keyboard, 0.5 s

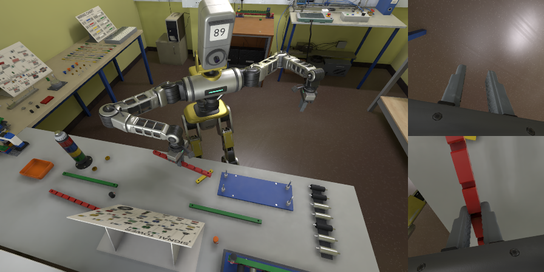R -144 785 533, -1 100 0, -44 0 -90, 16. L 544 737 868, 0 100 0, 15 0 99, 29. Base. Camera 1665, -3 74 67, 100 4 0

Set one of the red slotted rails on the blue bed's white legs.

R> d136 r11 s25 q5 x16
